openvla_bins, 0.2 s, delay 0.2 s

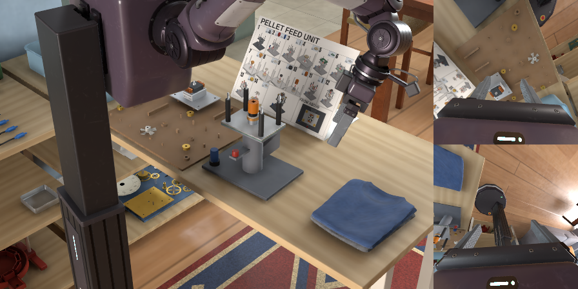R 243 -33 1324, -39 80 46, -25 39 -89, 110. L -94 -264 2059, 2 84 54, -99 8 -10, 66. Base. Camera 1914, -1 -83 -55

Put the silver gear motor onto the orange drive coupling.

128 128 128 128 128 128 255 128 125 154 130 151 144 152 128 128 128
